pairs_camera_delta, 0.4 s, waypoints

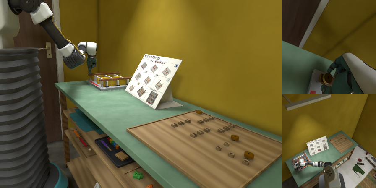R -416 -180 1501, -3 96 27, -33 -27 90, 21, tips 15 22 124, 15 72 126, 6 43 74, -10 40 66, -21 39 59. Base. Camera 1126, 5 -96 -27

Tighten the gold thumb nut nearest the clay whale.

position x=+1 y=-1 z=+1 rotation rx=+1.6 ry=-46.5 rz=-12.5 grip=+1 thumb thumb_x=+1 thumb_y=-1 thumb_z=+0 index index_x=+0 index_y=+0 index_z=+0 middle middle_x=+0 middle_y=+0 middle_z=+0 ring ring_x=+0 ring_y=+0 ring_z=-1 little little_x=+0 little_y=+0 little_z=+0 | base forward=+0 left=+0 turn_left=+0.0
